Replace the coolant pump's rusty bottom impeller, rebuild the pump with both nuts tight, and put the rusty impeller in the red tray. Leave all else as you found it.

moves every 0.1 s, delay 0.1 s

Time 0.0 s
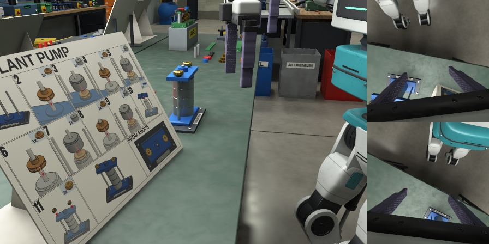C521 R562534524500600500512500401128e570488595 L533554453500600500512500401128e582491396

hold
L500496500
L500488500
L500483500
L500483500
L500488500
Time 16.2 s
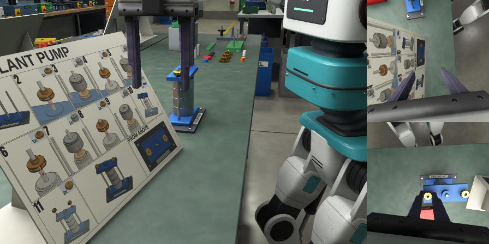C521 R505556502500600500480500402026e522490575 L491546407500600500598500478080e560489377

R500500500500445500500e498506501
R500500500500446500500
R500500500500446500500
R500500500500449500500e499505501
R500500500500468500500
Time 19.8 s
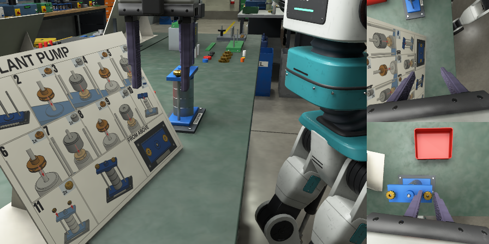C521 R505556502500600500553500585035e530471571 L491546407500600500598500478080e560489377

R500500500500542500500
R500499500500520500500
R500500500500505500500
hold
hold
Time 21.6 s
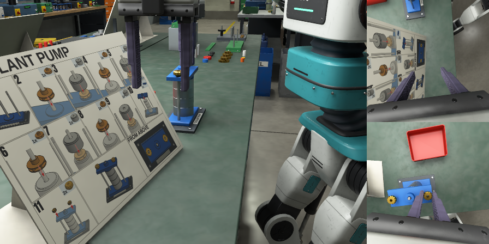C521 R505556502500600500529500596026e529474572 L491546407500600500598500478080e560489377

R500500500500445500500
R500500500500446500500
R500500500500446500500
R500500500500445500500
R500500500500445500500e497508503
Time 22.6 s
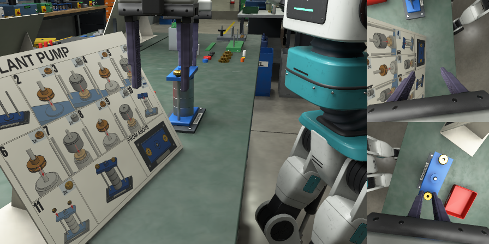C521 R505556502500600500402500478026e524485575 L491546407500600500598500478080e560489377

R500500500500445500500
R500500500499445500500
R500500500500446500500e498507502
R500500500500446500500
R500500500500445500500
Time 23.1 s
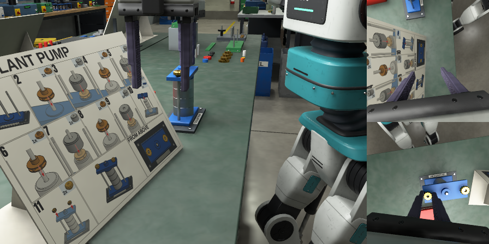C521 R505556502500600500469500405026e522490575 L491546407500600500598501478080e560488377

R500500500500445500500e499505502
R500500500499445500500
R500500500500445500500
R500500500500449500500
R500500500499469500500
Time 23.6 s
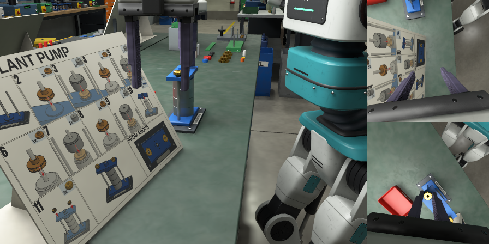C521 R505556502500600500567500425026e521494575 L491546407500600500598500478080e560488377

R500500500500489500500
hold
hold
R500500500500501500515
R500500500500501500509
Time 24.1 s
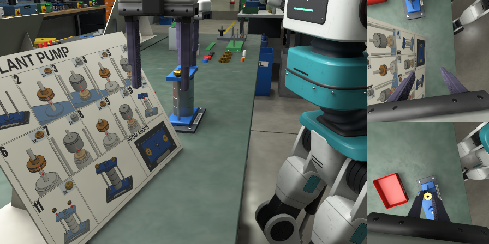C521 R505556502500600500579500439026e521495575 L491546407500600500598500478080e560488377

hold
hold
R500500500500504500500
R500500500500523500500
R500500500500543500500e503491502
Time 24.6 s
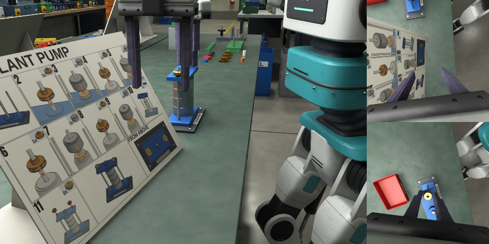C521 R505556502500600500569500427035e521495575 L491546407500600500598500478080e560488377

R500500500500552500500
R500500500500555500500
R500500500500555500500
R500500500500554500500e503491500
R500500500500555500500
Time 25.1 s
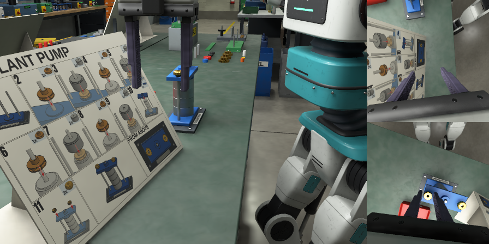C521 R505556502500600500474500403035e522490575 L491546407500600500598500478080e560489377

R500499500499555500500
R500500500499554500500
R500500500500554500500e503490499
R500500500500555500500
R500499500500555500500
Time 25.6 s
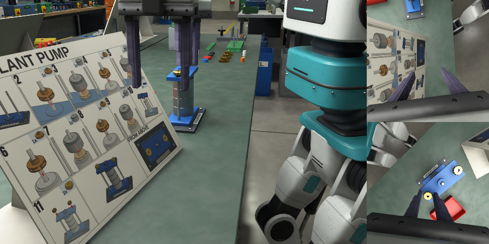C521 R504556502500600500403500474035e524485575 L491546407500600500598501478080e560488377

R500500500500554500500e504490499
R500500500500554500500
R500500499499555500500
R500500500499555500500e505488498
R500500500500554500500
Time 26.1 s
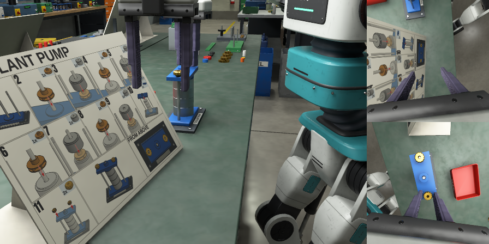C521 R505556502500600500429500570035e526480574 L491546407500600500598500478080e560488377

R500500500500554500500
R500500500500555500500
R500500500500555500500e506487496
R500500500500554500500
R500499500500554500500
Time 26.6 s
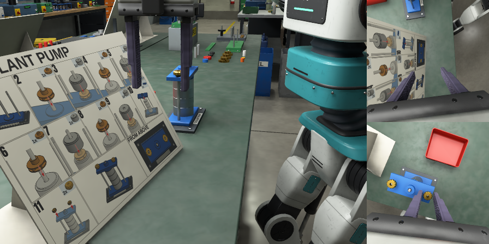C521 R505556502500600500524500597035e529473572 L491546407500600500598500478080e560488377

R500500500500555500500
R500500500500551500500e507486493
R501500500500531500500
R500500500500511500500
hold
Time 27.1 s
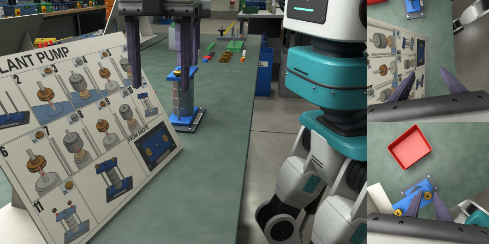C521 R505556502500600500581500558035e531468569 L491546407500600500598501478080e560488377

hold
R500500500500499500465
hold
hold
hold
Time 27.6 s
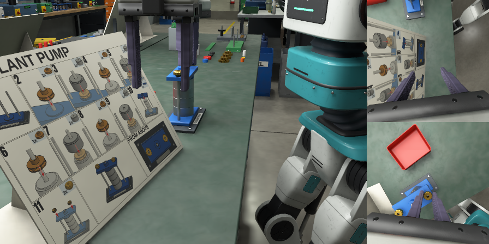C521 R505556502500600500581500559026e531468570 L491546407500600500598501478080e560488377

R500500500500496500500
R500500500500477500500
R500500500500457500500
R500500500500447500500
R500500500500445500500e495511505
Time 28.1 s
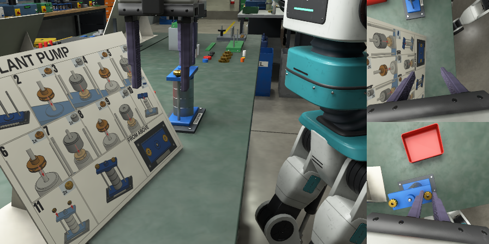C521 R505556502500600500538500592026e529473571 L491546407500600500598500478080e560488377

R500500500500446500500
R500500500500446500500
R500500500500445500500
R500500500500445500500
R500500500500445500500e497508503
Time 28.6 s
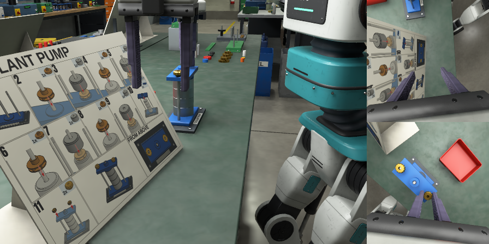C521 R505556502500600500440500580026e526480574 L491546407500600500598501478080e560488377

R500500500500446500500
R500500500500446500500
R500500500500445500500
R500500500500445500500e497508502
R500500500500446500500
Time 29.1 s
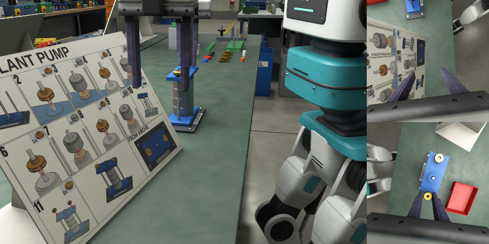C521 R505556502500600500401500488026e524485575 L491546407500600500598501478080e560488377

R500500500500445500500
R500500500500445500500
R500500500500445500500e498507502
R500500500499446500500
R500500500500446500500
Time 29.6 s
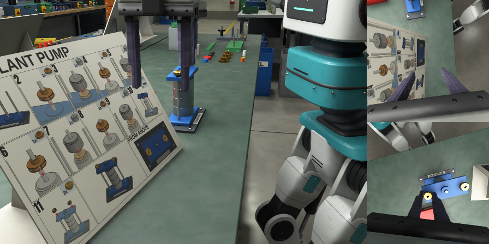C521 R505556502500600500460500408026e523490575 L491546407500600500598501478080e560488377

R500500500500445500500
R500500500499445500500e499506501
R500500500500445500500
R500500500500445500500
R500500500499449500500
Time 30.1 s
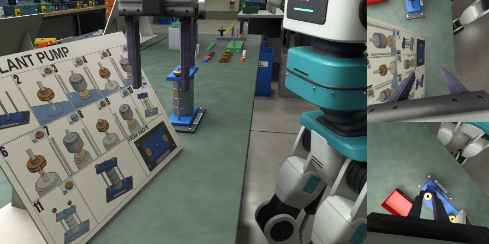C521 R505556502500600500559500419026e521494575 L491546407500600500598500478080e560489377

R500500500500469500500
R500500500500489500500
hold
hold
R500500500500501500515
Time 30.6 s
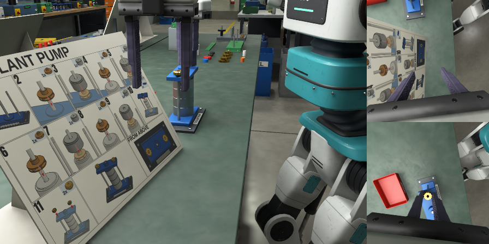C521 R505556502500600500579500439026e521495575 L491546407500600500598501478080e560489377

R500500500500501500509
hold
hold
hold
hold
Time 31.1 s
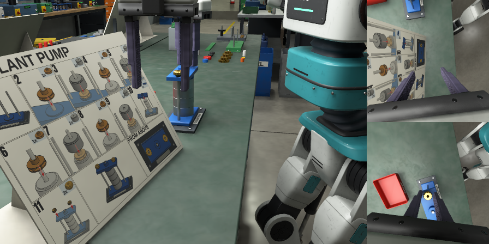C521 R505556502500600500579500438035e521495575 L491546407500600500598500478080e560489377

R500500500500503500500e501496501
R500500500500523500500e502494502
R500499500500544500500
R500500500500553500500
R500500500500554500500e503491501
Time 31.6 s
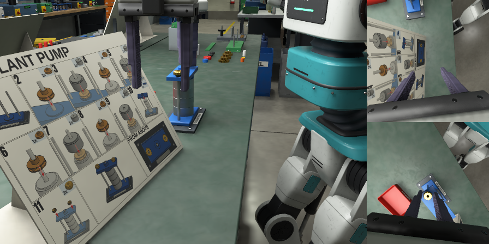C521 R505556502500600500535500406035e522493575 L491546407500600500598500478080e560488377

R500500500499554500500
R500500500499555500500
R500500500500555500500
R500500500500554499500e503490499
R500500500500554499500
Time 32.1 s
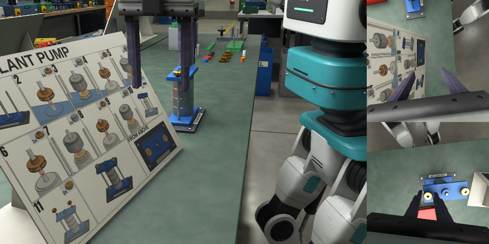C521 R505556502500600500437500422035e523488575 L491546407500600500598500478080e560489377

R500499500500555500500
R500500500500555500500
R500500500500555500500e504490499
R500500500500555500500
R500500500500554500500
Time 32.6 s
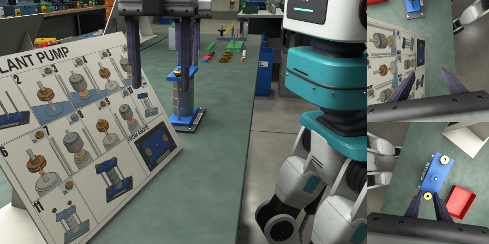C521 R505555502500600500401500516035e525483574 L491546407500600500598500478080e560489377

R500500500500554500500
R500500500500554500500e505487498
R500500500500555500500
R500500500500555500500
R500500500500554500500
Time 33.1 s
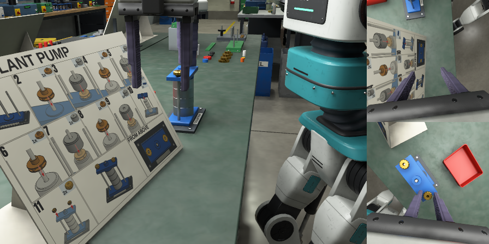C521 R505556502500600500463500593035e527478573 L491546407500600500598501478080e560488377

R500499500500554500500e506487496
R500500500500555500500
R500500500500555500500
R500500500500554500500
R500500500500554500500e508485492
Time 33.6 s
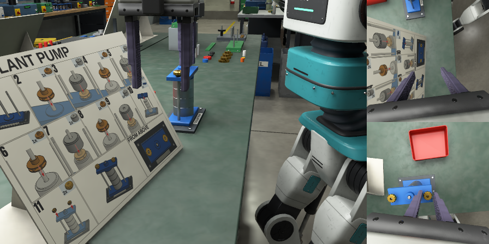C521 R504556502500600500562500579035e530471571 L491546407500600500598500478080e560488377

R501500500500555500500
R500499500500551500500
R500500500500531499500
R499500500500511500500
R500500500
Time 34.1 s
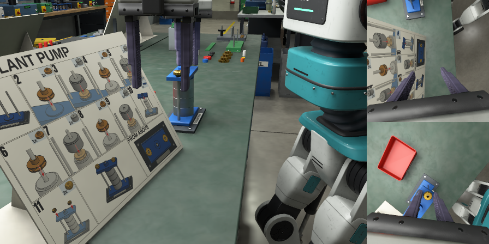C521 R504555502500600500598500520035e533466568 L491546407500600500598500478080e560489377

hold
hold
hold
R500500500500500500465
hold
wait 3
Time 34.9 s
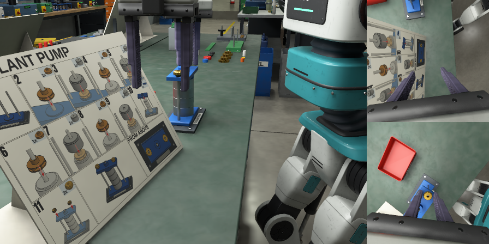C521 R505555502500600500598500520026e533466568 L491546407500600500598501478080e560489377

hold
R500500500500487500500
R500500500500465500500
R500500500500450500500
R500500500500446500500
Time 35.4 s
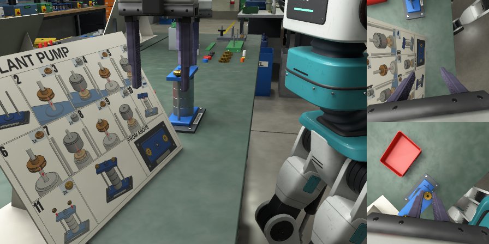C521 R505555502500600500585500553026e531469570 L491546407500600500598500478080e560489377

R500500500500446500500e493512504
R500500500500446500500
R500500500500445500500
R500500500500445500500
R500500500500445501500e496510503
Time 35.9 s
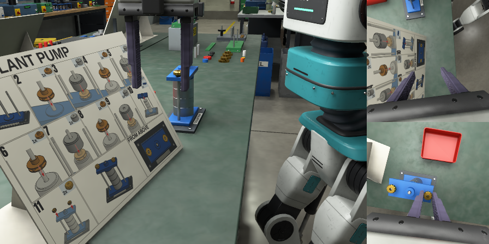C521 R505555502500600500498500600026e527477573 L491546407500600500598501478080e560488377

R500500500500446501500
R500500500500446500500
R500500500500445500500
R500500500500445500500e496508502
R500500500500445500500
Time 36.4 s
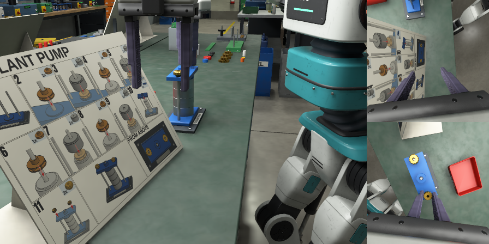C521 R505555502500600500413500549026e525482574 L491546407500600500598501478080e560488377

R500500500500445501500
R500500500500446500500
R500500500500446500500e498507501
R500500500500445501500
R500500500500445500500
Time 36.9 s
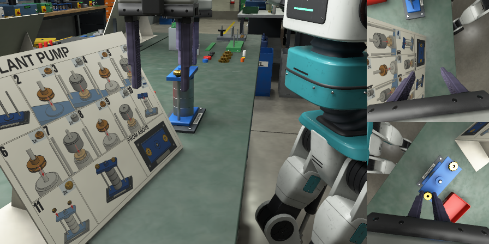C521 R505555502500600500414500449026e523487575 L491546407500600500598500478080e560489377

R500500500500445500500
R500500500500446500500e498507502
R500500500500446500500
R500500500500445500500
R500500500499445500500e499506501
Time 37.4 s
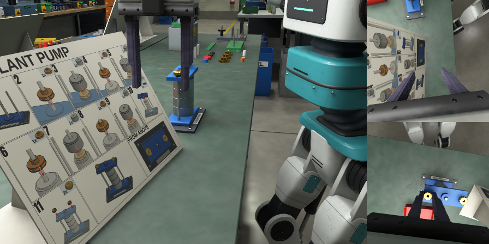C521 R505555502500600500500500400026e522492575 L491546407500600500598501478080e560488377

R500500500499445500500
R500500500500445500500
R500499500500458500500
R500497500500480500500
hold
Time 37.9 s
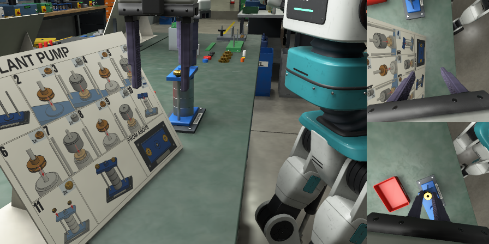C521 R505555502501600500578499438026e521495575 L491546407500600500598500478080e560489377

R500498500
hold
hold
hold
R500495500
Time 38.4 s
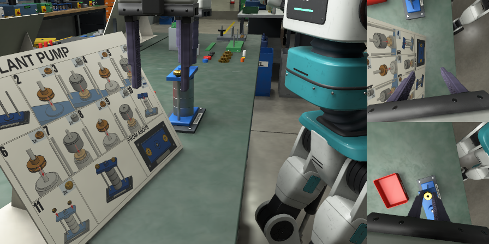C521 R505554502500600500579500439026e521495575 L491546407500600500598500478080e560489377

R501489501500502500500
R505486506500510500500
R510488512500520500500e508489512
R517494519500533500500e512490521
R523501525500543500500e515495527
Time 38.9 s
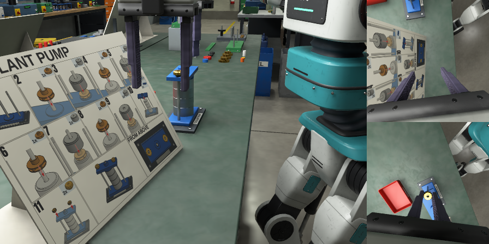C521 R509549507500600500557500418026e524491581 L491546407500600500598501478080e560488377

R525510527500546499500e516501529
R524518526500547499500e516504528
R519526521500547499500e513507523
R515533516500547499500e509511517
R512536514500547499500e507512513
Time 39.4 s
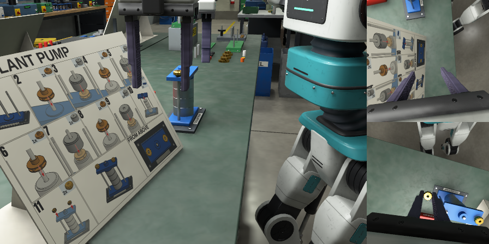C521 R520560520500600500472500404026e532494594 L491546407500600500598501478080e560488377

R511537513500547499500e506513511
R511537512500548500500e506512512
R510536511500548500500
R508533509500547500500
R506531507500545500500
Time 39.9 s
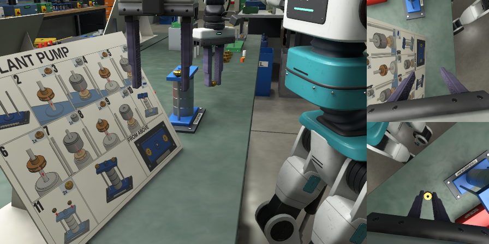C521 R526580526500600500407500463026e535501600 L491546407500600500598501478080e560488377

R504526504500537500500
R502521502500527500500
R500516501500515500500e498505498
R500512500e499502500
R500506500
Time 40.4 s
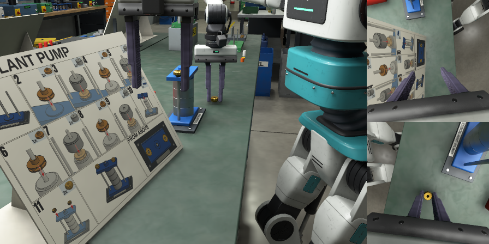C521 R527591527500600500400500505026e534506600 L491546407500600500598500478080e560489377

hold
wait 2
R500500500500500500515
R500500500500500500514
hold
hold
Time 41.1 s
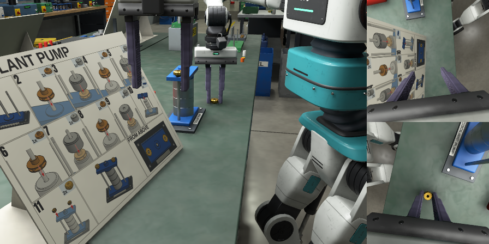C521 R527592527500600500400500505041e534506600 L491546407500600500598501478080e560489377

R500495500500505500500
R500487500500515500500
R499474498500528500500
R496461494500540500500
R493454489500546500500e497476490
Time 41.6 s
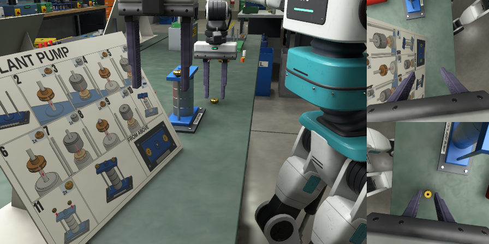C521 R527583527500600500406500535040e535502600 L491546407500600500598500478080e560489377

R492452484500548500500e495471486
R490451482500548500500e494471482
R490452481500548499500e495471480
R487458476500548499500
R482468467500548500500
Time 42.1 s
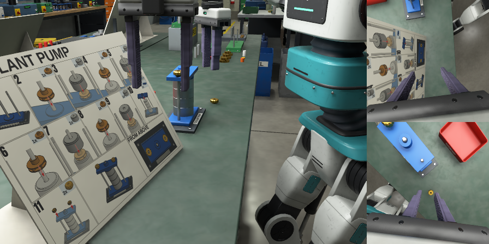C521 R521557517500600500471500596040e532486590 L491546407500600500598500478080e560489377

R477480459500548500500
R475491455500549500500
R473497454500549500500e488484451
R473498453500548500500
R474499454500548501500
